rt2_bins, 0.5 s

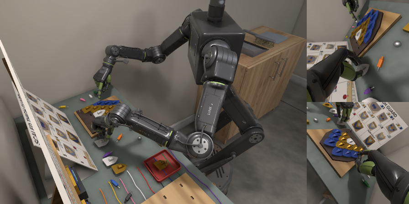R 552 -42 52, 5 9 -99, 51 85 10, 0, tips 33 78 94, 29 110 121, 5 40 64, -10 37 59, -22 38 55. L 509 281 44, 26 13 -96, -58 81 -5, 20, tips 15 -29 124, 24 -65 125, 7 -65 125, -10 -40 66, -21 -39 59. Base. Camera 293 935 753, 0 -78 -63, -100 2 -2

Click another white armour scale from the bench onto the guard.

0 128 128 128 128 128 128 255 128 128 128 128 128 128 128 128 128 128 128 128 128 128 128 131 128 123 128 128 137 201 128 128 128 128 128 128 128 128 128 128 128 128 128 128 128 128 128 128
